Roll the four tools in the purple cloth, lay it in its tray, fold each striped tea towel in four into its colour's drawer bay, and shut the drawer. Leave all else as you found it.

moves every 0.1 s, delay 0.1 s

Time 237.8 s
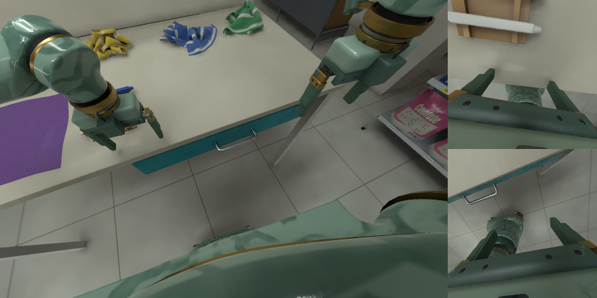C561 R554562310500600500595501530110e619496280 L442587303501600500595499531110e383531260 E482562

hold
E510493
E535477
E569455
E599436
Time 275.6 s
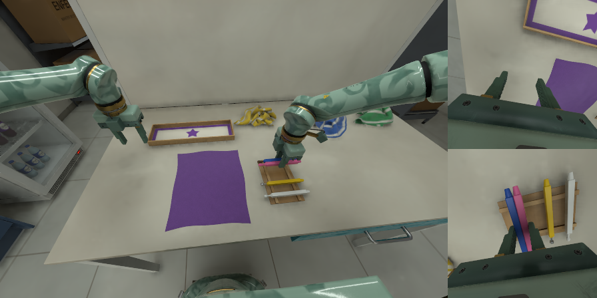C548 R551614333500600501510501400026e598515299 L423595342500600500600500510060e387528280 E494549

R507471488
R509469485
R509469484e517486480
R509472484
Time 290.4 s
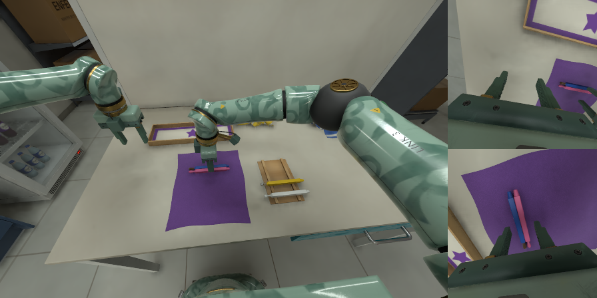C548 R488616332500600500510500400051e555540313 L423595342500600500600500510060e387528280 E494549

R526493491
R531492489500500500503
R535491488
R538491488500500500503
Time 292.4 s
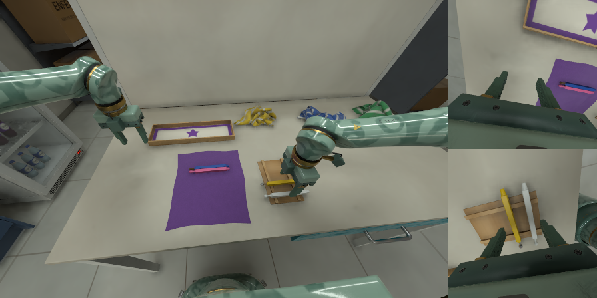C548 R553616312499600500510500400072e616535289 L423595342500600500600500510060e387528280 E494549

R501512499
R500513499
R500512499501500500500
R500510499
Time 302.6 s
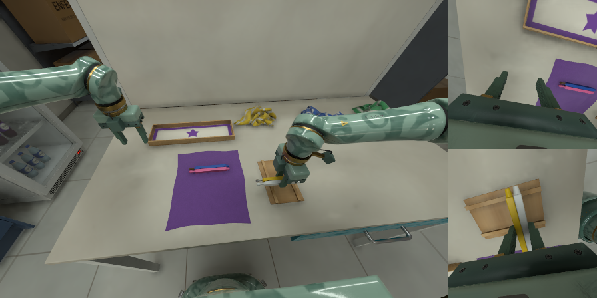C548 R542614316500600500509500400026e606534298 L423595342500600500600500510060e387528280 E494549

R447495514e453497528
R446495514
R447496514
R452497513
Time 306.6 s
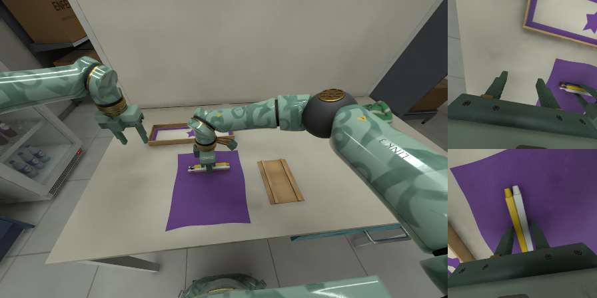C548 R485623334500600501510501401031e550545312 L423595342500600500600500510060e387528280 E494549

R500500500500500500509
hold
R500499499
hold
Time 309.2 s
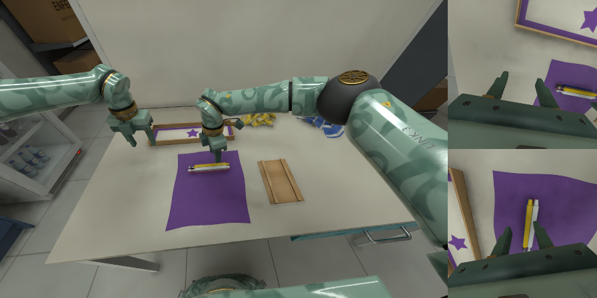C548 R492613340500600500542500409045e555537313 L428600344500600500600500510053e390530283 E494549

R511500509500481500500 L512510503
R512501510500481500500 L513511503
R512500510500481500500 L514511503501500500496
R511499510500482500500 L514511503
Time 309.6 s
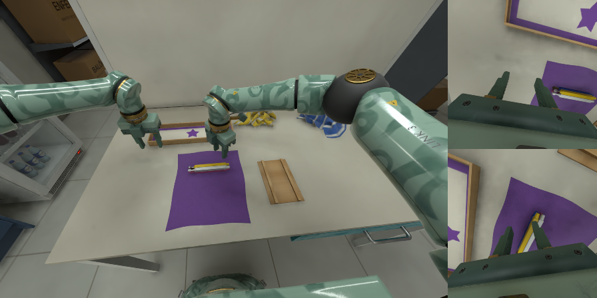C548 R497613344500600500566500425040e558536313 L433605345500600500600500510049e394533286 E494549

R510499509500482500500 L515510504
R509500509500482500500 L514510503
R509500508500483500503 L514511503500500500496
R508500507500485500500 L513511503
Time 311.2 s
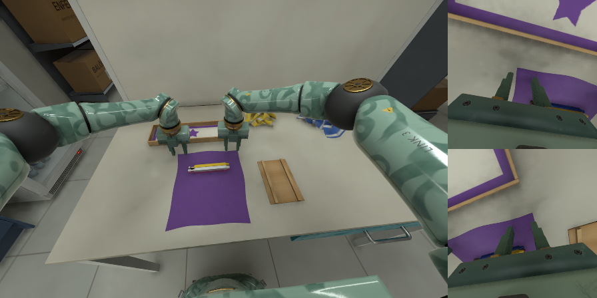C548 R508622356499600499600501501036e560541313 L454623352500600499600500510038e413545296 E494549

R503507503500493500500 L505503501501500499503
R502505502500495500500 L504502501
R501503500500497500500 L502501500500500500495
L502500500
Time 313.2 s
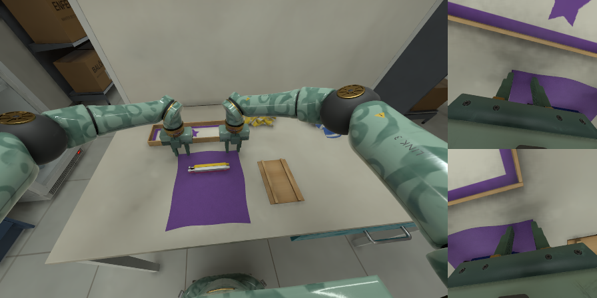C548 R509625357499600500600501509036e560543313 L456625352500600500600500510036e415547297 E494549

R499504500 L499505500
R499503500 L499503500
hold
hold
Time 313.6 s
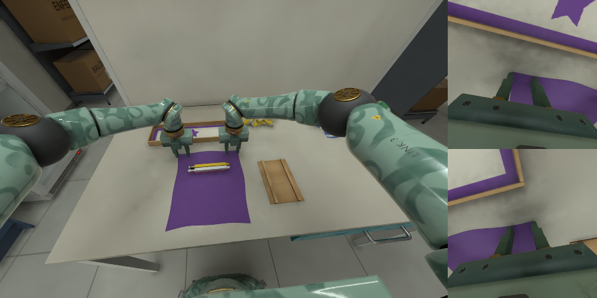C548 R509627357499600500600501509036e559544313 L455627352500600500600500510036e415548297 E494549

R501500499
hold
L500500500
R500501500 L500501500
R500502500 L500502500
L500503500
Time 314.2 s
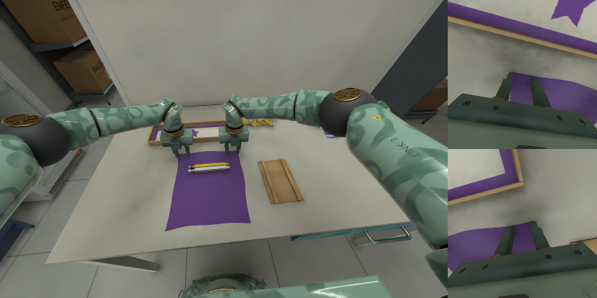C548 R509627357499600500600501509036e559545313 L455627353501600500600500510036e416548297 E494549

hold
R500503500
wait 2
R500503500500500500495 L500503499500500500495
L501503500
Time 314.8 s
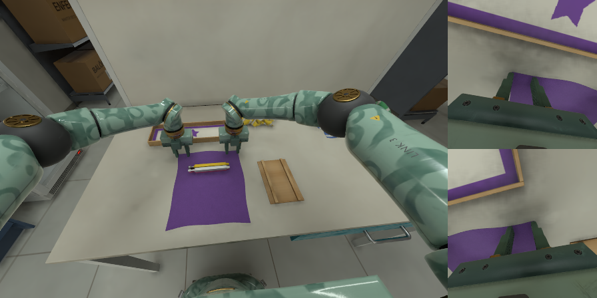C548 R509627357499600500600500509036e559545313 L455627353501600500600499510036e416548297 E494549

R499503499500500500492 L501503500500500500496
R498503499 L502503500
R498503499500500500496 L502503500500500500495
R498502500 L502502500
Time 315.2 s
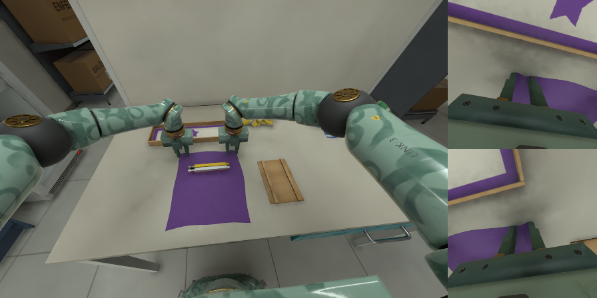C548 R508627357500600500600500509027e558545313 L456627353501600500600499510027e416548297 E494549

R498503500500500500496 L502503499500500500496
R497503499 L502503499
R498503499500500500496 L502503500500500500496
R498503499 L503503500
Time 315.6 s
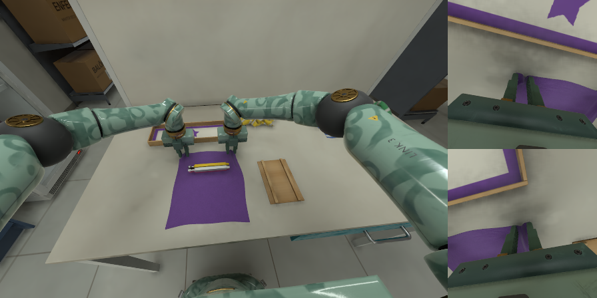C548 R507627357499600500600501509016e558545313 L457627353501600501600499510016e416548297 E494549

R498503500500500500495 L502503500499500501495
R497503500 L502503499
R498503500500500500497 L502503499500500500497
R498503499 L502503500
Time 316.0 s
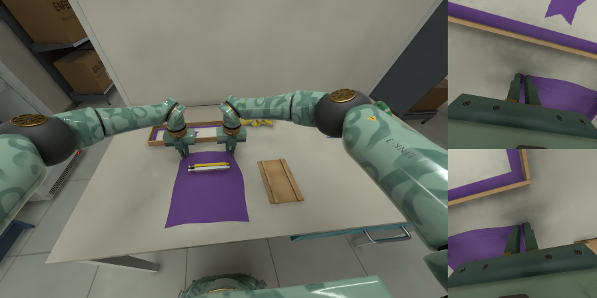C548 R506627357499600501600501509011e557545313 L458627353500600500600500510011e418548298 E494549

R498503499500500500497 L501503500500500500497
L502503500
R499503500 L501503500
R498503500 L501503500
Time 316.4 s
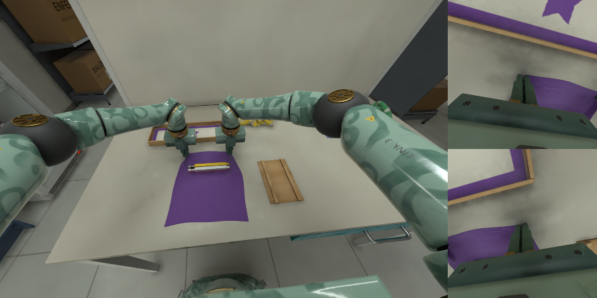C548 R505627357499600501600501509002e556545313 L459627353501600500599499510002e418549298 E494549

R498503499 L502503500
hold
hold
hold
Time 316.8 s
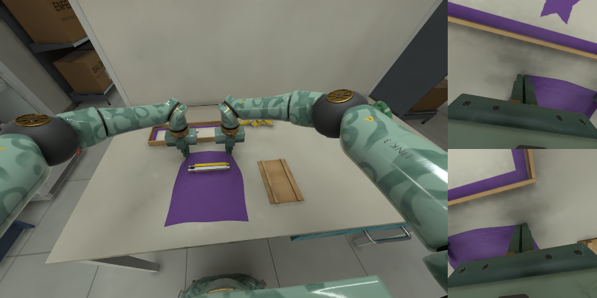C548 R505627357499600501600501509002e556545313 L459627353500600500599500510002e419549298 E494549

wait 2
R500501499 L500501499501500500500
R500498499501500500500 L500498499502500500500
R500494499503500500500 L501495498503500500500
R500490498504499500500 L501491497504500500500
R500489497504500501500 L501489496504500501500
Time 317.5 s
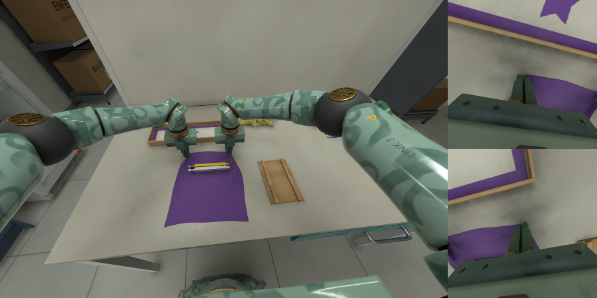C548 R505626356499600502600500509002e557544313 L459626353500600503599499510002e417548297 E494549

R501490497505500501500 L501489496505500501500
R501489497505500500500 L501490496505500501500
R501488494506500500500 L500489495506500500500
R501488491506500501500 L500488492506500500500
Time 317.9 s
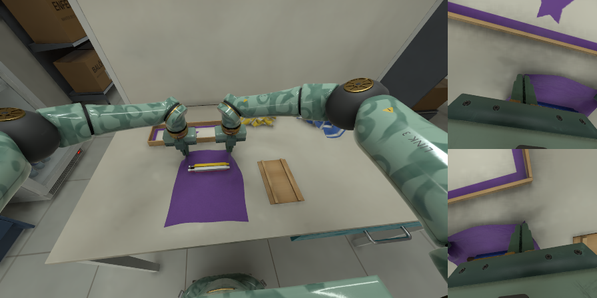C548 R505622355499600510599500510002e561539313 L460622351499600510600500510002e413544296 E494549

R501488490507500501500 L501487489507500501500
R501489490507500501500 L501488489507500501500
R501490489507500501500 L501490489507500501500
R501492488507500501500 L501492489507500501500
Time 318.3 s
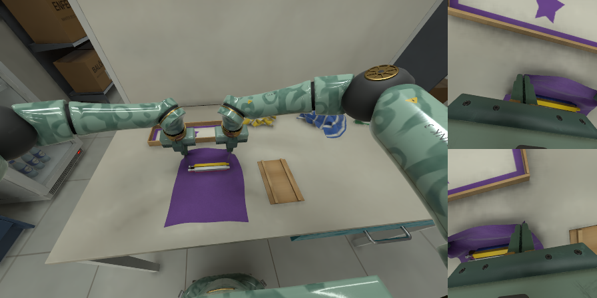C548 R506617352498598520600500510002e566534313 L460617348498598520599500510002e407540294 E494549

R502494487507500500500 L501494489507500501500
R502494488507500500500 L501495488507500500500
R501495488507500501500 L501495487507500500500
R501496487507500501500 L501496487507500501500
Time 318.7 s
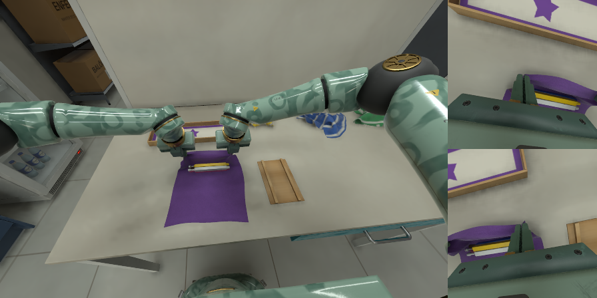C548 R506614346497595531600500510002e571529312 L460614342497595532599499510002e402538292 E494549

R502498488507500500500 L501498487506500501500
R502500488507500500500 L502500488506500501500
R501501488507500501500 L502502488507500501500
R501503488506500501500 L501503489507500501500
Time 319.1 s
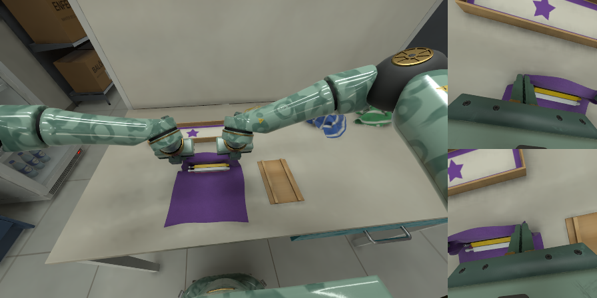C548 R507613342496592540599500510002e572528311 L461613338496592540600500510002e400537291 E494549

R501504489506500501500 L501504489507500501500
R500504490506500500500 L500505490506500501500
R501504491505500500500 L501504491505500500500
R501505492504500501500 L501504492504500500500
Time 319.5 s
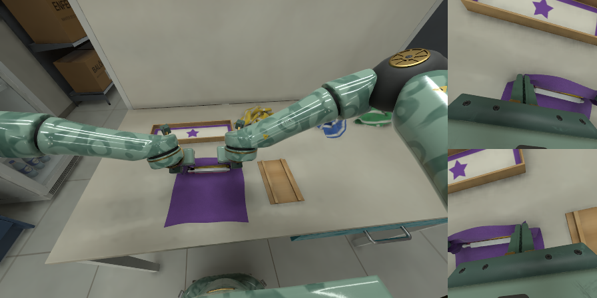C548 R507615337495587549599500510002e571529312 L461615333495587549600500510002e400538290 E494549

R500505493504500501500 L502505493504500500500
R500506494504500500500 L501505494503500500500
R499506494503500500500 L500505494503500501500e503500502
R500505495503500500500 L501505494503500501500e508491505
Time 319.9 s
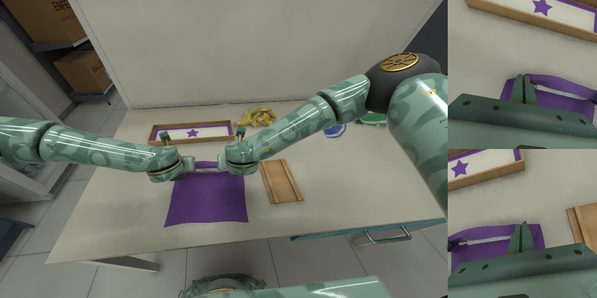C548 R507617335494584553599501510002e569530312 L462617331495584554600499510002e400540291 E494549

R501505496 L501504495e513483507
R501504496501500500500 L500503497501500500500e513483506
R500503497501500500500 L500502498501500500500e509489504
R500502498 Le505495502
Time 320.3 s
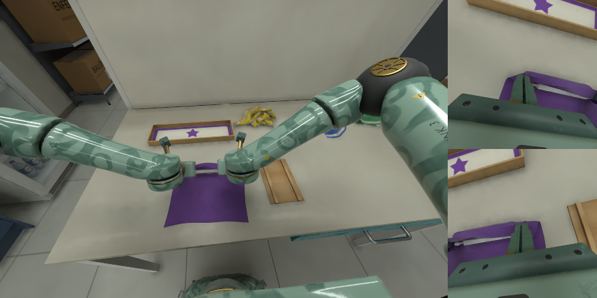C548 R507619333494583556600500510002e568531312 L462619329495582556600500510002e404534293 E494549

hold
hold
hold
hold
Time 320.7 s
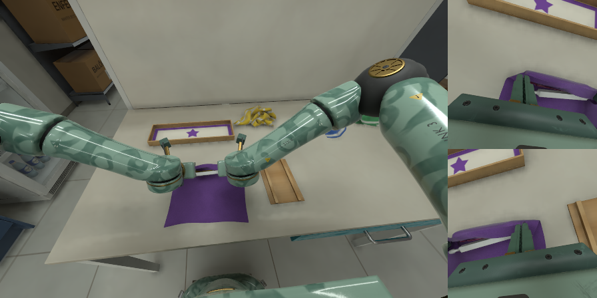C548 R507619332494582557599500510002e568532312 L462619329495582557600500510002e405533293 E494549

hold
hold
R501500499 L499500498
R503499498 L499500497
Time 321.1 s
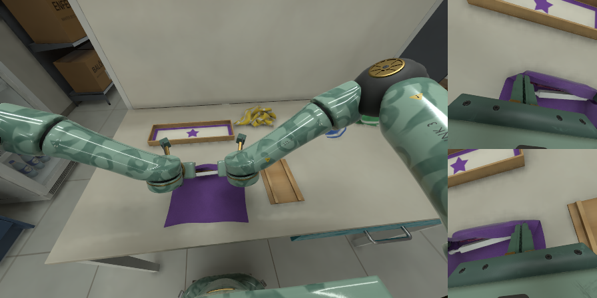C548 R507619332494582556599500510002e568532312 L462619329495582557600500510002e405533293 E494549

R503499497 L499499496
R503499496499500500500 L499498496499500500500
R503499496 L498499495
R504499496 L498500495499500500500
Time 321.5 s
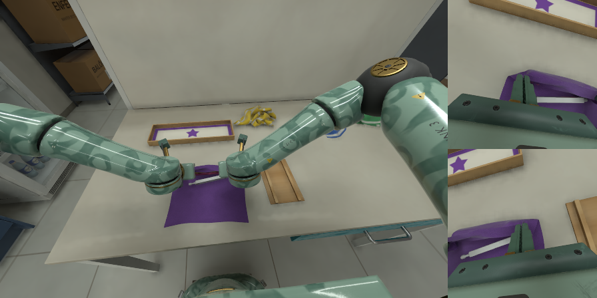C548 R508619331494583556599501510002e569531312 L462619327495582556600500510002e405533293 E494549

R504500496499500500500 L498501495
R504501496 L498501495
R504502496499501499500 L498503494498499501500
R504504496499501499500 L498504494
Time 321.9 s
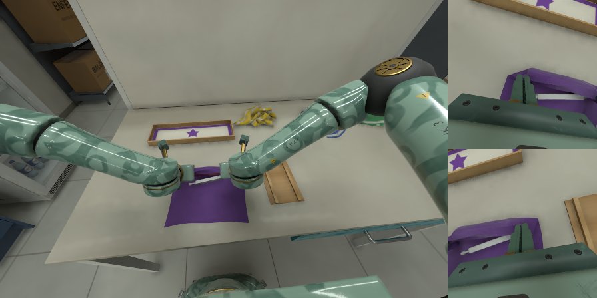C548 R509619329493583555599502511002e570531312 L461619325496583556600499509002e404533293 E494549

R504505495498501499500 L498505494
R504505495 L498506495498500500500
R504504495 L498505495
R504504496499501499500 L497505496499499501500
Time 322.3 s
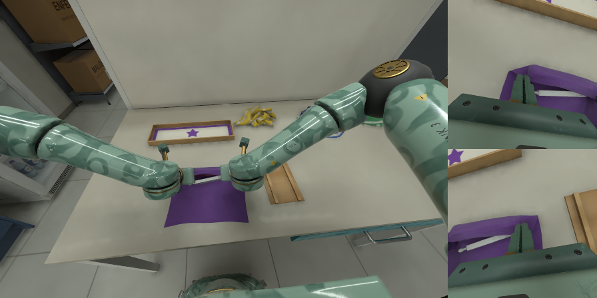C548 R509621328493584553599502511002e570532312 L462620324496584554600499509002e404534293 E494549

R504504498 L497504496
R504503499 L497503498499499501500
hold
R504502500
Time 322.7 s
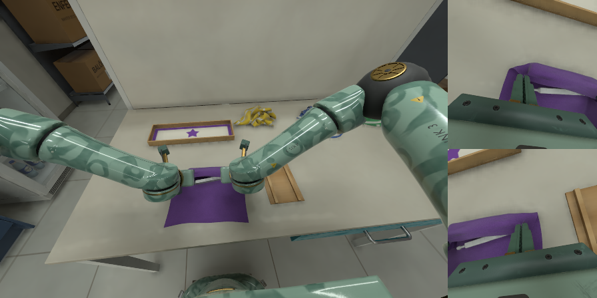C548 R509622327492585553599502511002e570533312 L462622322496585553600499509002e404535293 E494549

L497501499
hold
R504501501499501498500
R504500500 L497500499
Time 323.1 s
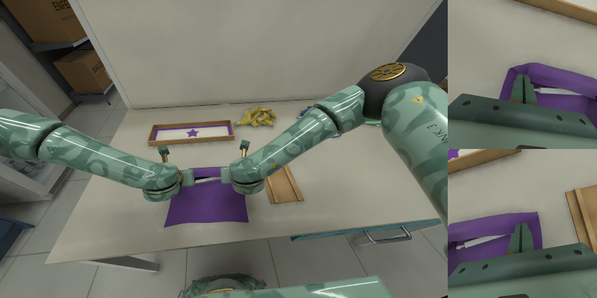C548 R509622327492585553599502511002e570533312 L462622322497585553600499509002e404535293 E494549

R503498500499502498500 L497498498498498502500
R503496500498502497500 L498496498
R502495500 L498495498498499501500
R502495499498501498500 L498496497498499501500
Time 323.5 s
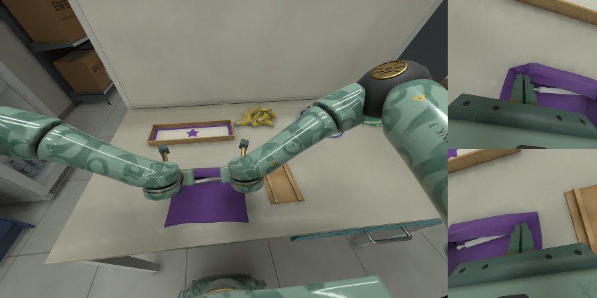C548 R509621326494586551599500510002e569532312 L462620322496586552600499510002e404533293 E494549

R502496498498501498500 L498497497497499501500
R502498498 L499499497
R502499498499501499500 L499500496498499501500
R502500497498501499500 L499500495
